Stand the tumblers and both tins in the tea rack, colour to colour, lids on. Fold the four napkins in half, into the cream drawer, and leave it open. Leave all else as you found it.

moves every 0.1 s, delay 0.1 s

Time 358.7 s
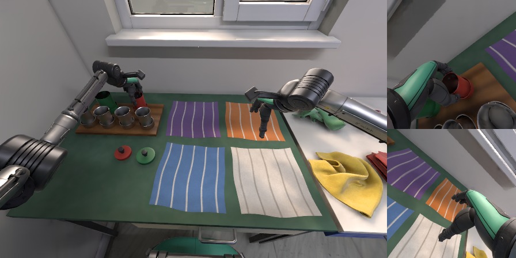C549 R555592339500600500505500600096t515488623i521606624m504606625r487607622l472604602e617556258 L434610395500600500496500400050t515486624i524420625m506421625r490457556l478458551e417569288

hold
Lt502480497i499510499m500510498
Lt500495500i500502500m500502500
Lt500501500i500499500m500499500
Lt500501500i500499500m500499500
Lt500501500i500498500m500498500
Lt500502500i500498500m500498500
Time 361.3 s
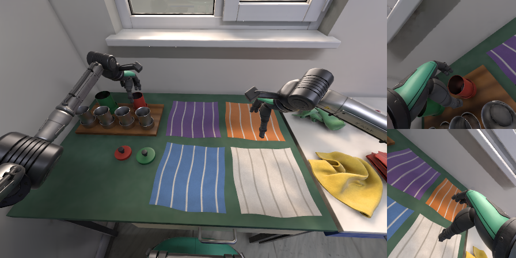C549 R555592339500600500505500600096t515488623i521606624m504606625r487607622l472604602e617556258 L433601395500600500497500400080t515501625i524405625m506406626r490460566l478461559e415567289

hold
hold
hold
L500498491
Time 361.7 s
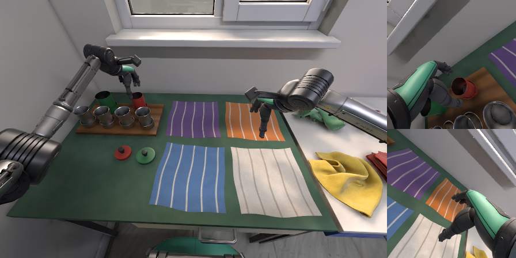C549 R555592339500600500505500600096t515488623i521606624m504606625r487607622l472604602e617556258 L433597395500600500496500400080t515501625i524405625m506406626r490460566l478461559e415566290

L499497481t500499500i500502500m500501500
L498497471t500496501m500502500
L497499464t500499500i500502500
L497500458t500498500i500502500
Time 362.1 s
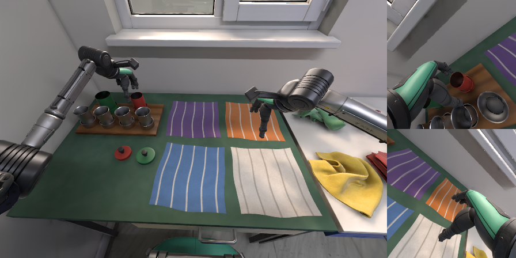C549 R555592339500600500505500600096t515488623i521606624m504606625r487607622l472604602e617556258 L433597387500600500496500400076t516498625i524407625m506407626r490460566l478461559e410569285

L497501454t500490500i500506500m500505499r500499498l501500498
L496501452500501499500t499499500i500505500m500505500r500499500l501500500
L495501452t499499499i500505500m500505500r500500501
L495500452t500500499i500503500m500504500e470497462
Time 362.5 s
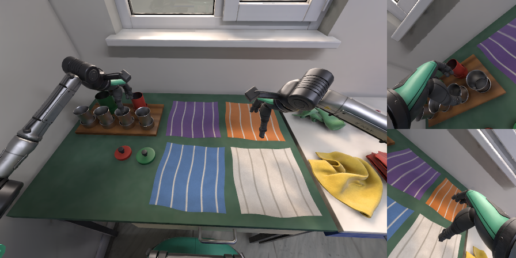C549 R555592339500600500505500600096t515488623i521606624m504606625r487607622l472604602e617556258 L431597368500600501496501400067t515494625i524413625m506412625r490459565l479461559e399574271

L495500452i500505500m500505500
L494504453t500495500m500504500
L494510455t500495500i500505500m500505500
L495515457t500495500i500504500m500505500
